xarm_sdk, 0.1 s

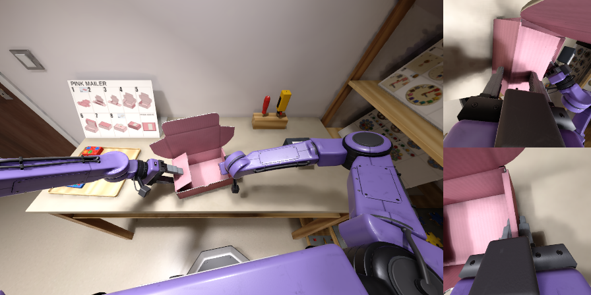R 491 -101 26, 52 6 -85, 13 -99 1, 13. L 447 120 86, 14 -68 -72, 10 -72 69, 57. Base. Camera 125 -13 614, 63 -11 -77, -17 -99 0
right.set_servo_cartesian([490.5, -101.4, 25.7, 179.2, -31.8, 8.1])
right.set_gripper_position(120)
left.set_servo_cartesian([446.6, 120.2, 86.3, 136.3, -1.7, 9.8])
left.set_gripper_position(511)
base.move(0.0, 0.0, 0.0)

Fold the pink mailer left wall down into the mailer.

right.set_servo_cartesian([490.4, -101.3, 21.0, 178.6, -33.2, 8.4])
right.set_gripper_position(36)
left.set_servo_cartesian([450.2, 119.0, 75.6, 138.7, -3.7, 11.2])
left.set_gripper_position(537)
